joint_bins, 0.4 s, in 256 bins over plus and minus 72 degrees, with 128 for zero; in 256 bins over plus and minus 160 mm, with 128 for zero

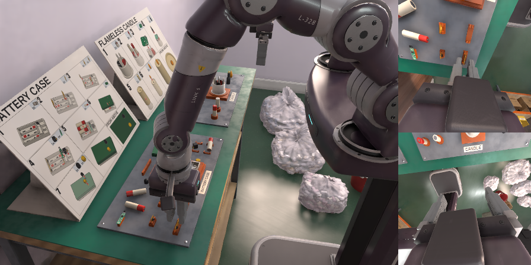R joints 29 -2 22 130 0 30 -29, 276 -308 999, 0 0 -100, 0 -100 0, 94. L joints 15 40 18 102 1 20 -109, 428 284 853, 0 -1 -100, -100 7 0, 16. Torso joints 721. Camera 295 755 1418, 14 -80 -58, -98 -18 0

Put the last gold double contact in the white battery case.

128 128 128 128 128 128 128 255 128 129 128 128 128 127 128 43 128
